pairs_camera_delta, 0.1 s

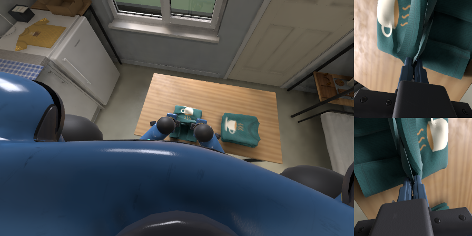R 122 45 749, 5 -8 100, 20 -98 -9, 7. L -18 19 761, 13 -6 99, -15 98 8, 7. Base. Camera 1620, 0 -36 -93

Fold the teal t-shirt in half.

R: position x=-4 y=+18 z=+1 rotation rx=-0.5 ry=+0.0 rz=+0.0 grip=+1 | L: position x=-3 y=+18 z=+1 rotation rx=-0.1 ry=+0.0 rz=+0.0 grip=+1 | base forward=+0 left=+0 turn_left=+0.0
